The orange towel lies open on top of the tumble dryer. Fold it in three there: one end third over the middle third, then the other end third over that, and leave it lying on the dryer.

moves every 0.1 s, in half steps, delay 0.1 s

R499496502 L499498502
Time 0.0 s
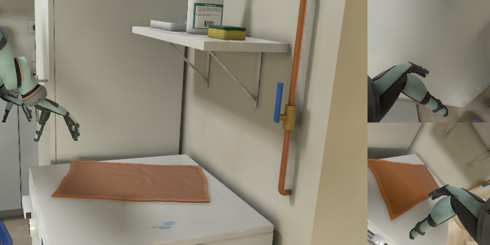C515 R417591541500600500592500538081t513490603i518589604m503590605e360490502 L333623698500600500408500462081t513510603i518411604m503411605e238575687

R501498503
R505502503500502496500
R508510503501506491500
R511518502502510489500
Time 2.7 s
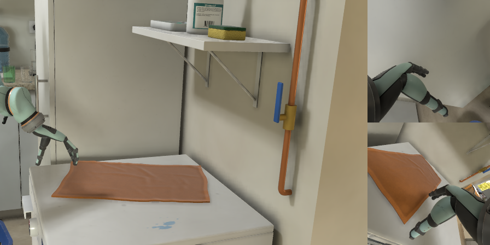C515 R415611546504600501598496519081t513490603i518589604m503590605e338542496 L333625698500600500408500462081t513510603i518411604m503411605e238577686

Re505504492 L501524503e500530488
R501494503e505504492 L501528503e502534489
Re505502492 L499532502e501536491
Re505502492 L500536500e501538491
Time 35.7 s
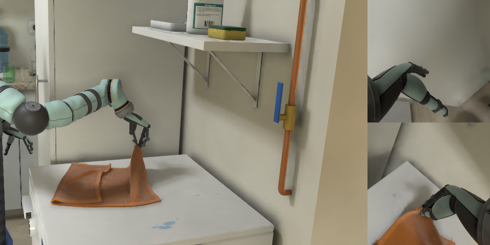C515 R465611603498600499598502517000t513531605i518543606m503543606e399579541 L333659698500600500408500462081t513510603i518411604m503411605e240610676

R410476500
R408490499500500500500
R408504499
R411518498
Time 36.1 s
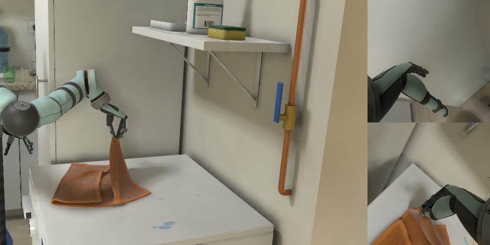C515 R444607603500600499599500516000t513531605i518543606m503543606e394578530 L333659698500600500408500462081t513510603i518411604m503411605e240610676

R416532499502502501500
R426548501
R438558501
R455560500
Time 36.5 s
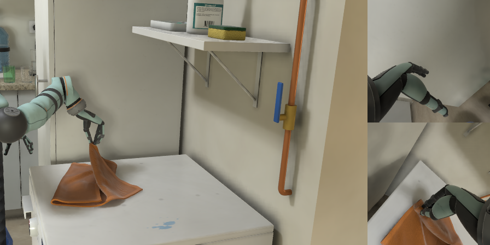C515 R427616603500600500599500516000t513531605i518543606m503543606e387583526 L333659698500600500408500462081t513510603i518411604m503411605e240610676

R469554500500502500500
R481542500
R488530500
R493514500
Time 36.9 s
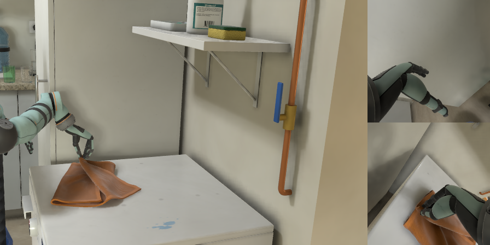C515 R421627603500600500599500515000t513531605i518543606m503543606e383589526 L333659698500600500408500462081t513510603i518411604m503411605e240610676

hold
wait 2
Rt503528486i498482491m501491494
Rt501510495i499499499m501503498
Rt500491499i500513499m501513499
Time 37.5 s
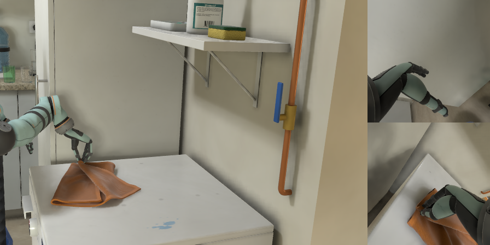C515 R421628603500600500599500515000t513531605i518544606m502544606e383589526 L333659698500600500408500462081t513510603i518411604m503411605e240610676

Rt500486500i500516500m501517500
Rt500483500i500518499m501516500
Rt500490500i500510499m500508500
Rt500497500i500503500m500502500
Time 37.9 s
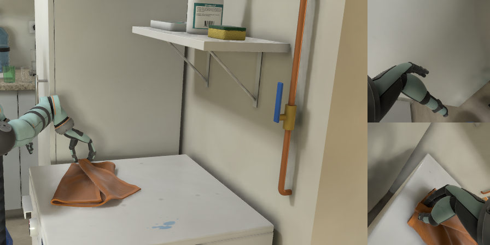C515 R421628603500600500599500515032t513518604i518562605m504562605e383589526 L333659698500600500408500462081t513510603i518411604m503411605e240610676

Ri500499500
R497498501m500499500
R496496500
R493494500
R488492500
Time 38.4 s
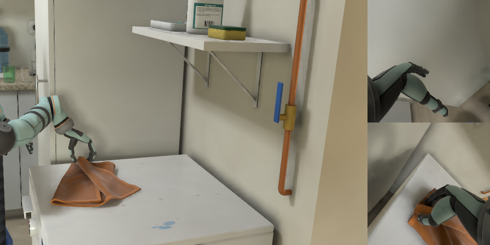C515 R420628603500600500599500515031t513518604i518561605m504561605e382589526 L333659698500600500408500462081t513510603i518411604m503411605e240610676

R487476499
R487452499
R500438488498498499500
R524432470498494499500
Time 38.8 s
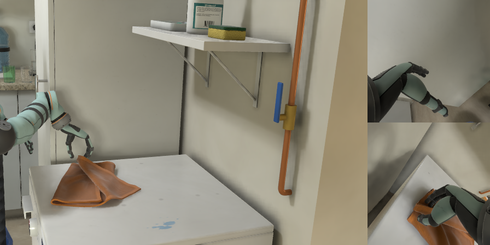C515 R418621602500600501599500515031t513518604i518561605m504561605e384585524 L333659698500600500408500462081t513510603i518411604m503411605e240610676

R548448454499490502500
R567474446501488503500
R578488440499486502500
R579490439499486502500
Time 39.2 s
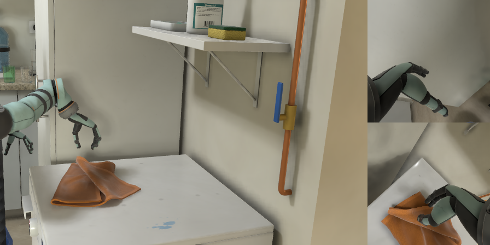C515 R430613592499600500597501523031t513518604i518561605m504561605e382573515 L333659698500600500408500462081t513510603i518411604m503411605e240610676

R578492440500488500500
R578492440498488499500
R579492441497486501500
R579492441499486502500
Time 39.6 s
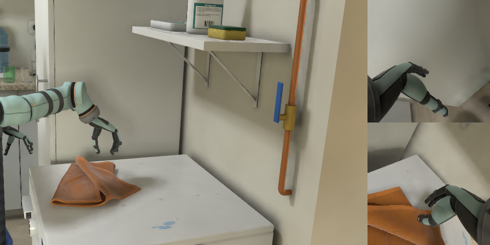C515 R448612578497600499595503533031t513518604i518561605m504561605e381568513 L333659698500600500408500462081t513510603i518411604m503411605e240610676

R572492446500488500500
R561494451498490499500
R551494461498492499500
R540494471498492499500
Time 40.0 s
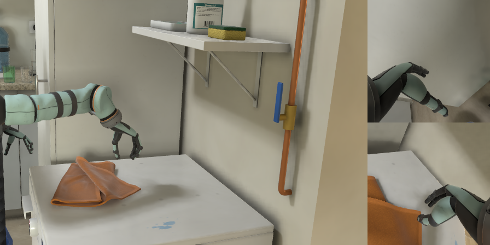C515 R462611567496600499592504540031t513518604i518561605m504561605e384568514 L333659698500600500408500462081t513510603i518411604m503411605e240610676

R522494483
R506494494
hold
hold
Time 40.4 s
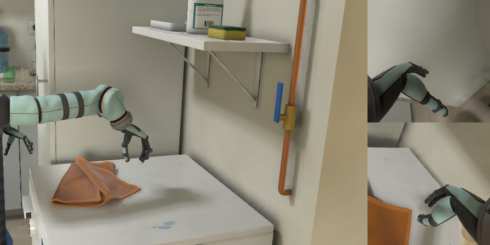C515 R468611563496600498590504543031t513518604i518561605m504561605e386568516 L333659698500600500408500462081t513510603i518411604m503411605e240610676

hold
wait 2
R498496503
hold
hold
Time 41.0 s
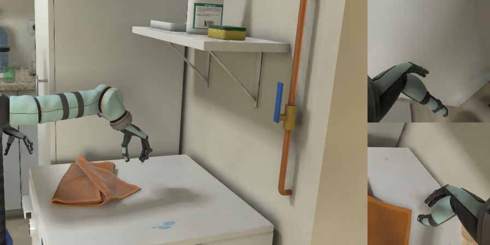C515 R468611563497600498590504543031t513518604i518561605m504561605e386568517 L333659698500600500408500462081t513510603i518411604m503411605e240610676

R496520507
R493546515500502500500
R492560516
R493564515500502500500
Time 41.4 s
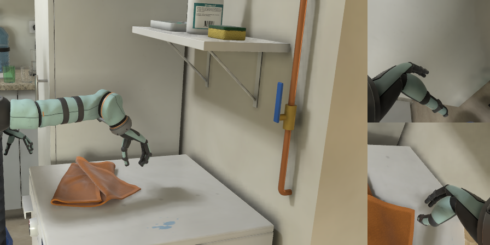C515 R468618565496600498590504542031t513518604i518561605m504561605e385573518 L333659698500600500408500462081t513510603i518411604m503411605e240610676

R495558511
R496548507
R496534502
R497522501
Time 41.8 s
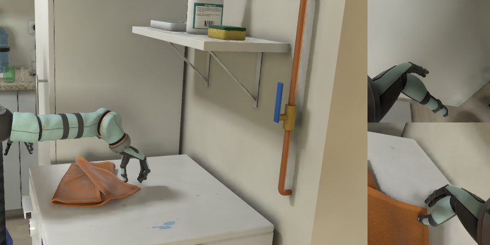C515 R467631567496600498591504542031t513518604i518561605m504561605e385579521 L333659698500600500408500462081t513510603i518411604m503411605e240610676

R497510501
R497500501
hold
hold
